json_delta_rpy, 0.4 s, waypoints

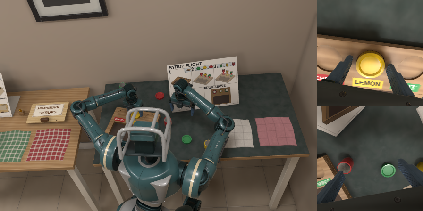R 455 -2 147, 0 0 -100, 0 -100 0, 110. L 426 299 47, 0 0 -100, 1 -100 0, 71. Base. Camera -608 -437 1547, 57 31 -76, 38 -92 -10

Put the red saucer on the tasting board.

{"right": {"position": {"x": -0.2, "y": -0.1, "z": 0.4}}, "left": {"position": {"x": 12.7, "y": -3.8, "z": 40.6}, "rotation": {"roll": -0.1, "pitch": -0.5, "yaw": -4.6}, "grip": 0.69}, "base": {"forward": -0.1, "left": 0.0, "turn_left": 0.0}}
